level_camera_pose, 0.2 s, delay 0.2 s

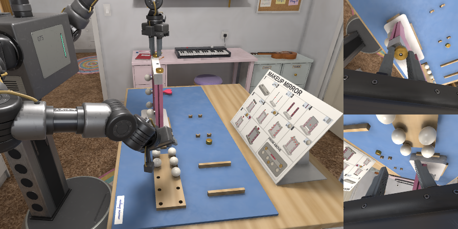R -18 471 642, 35 67 66, -91 41 6, 54. L -69 251 1015, 0 100 -1, 83 0 -56, 25. Base. Camera 1386, 0 48 88, 100 0 0
R496618411535567566409541506054 L483563504500600499583500444025 B500500500

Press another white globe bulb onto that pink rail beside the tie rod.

R504627399511581558401503514054 L483563504500600499583500444000
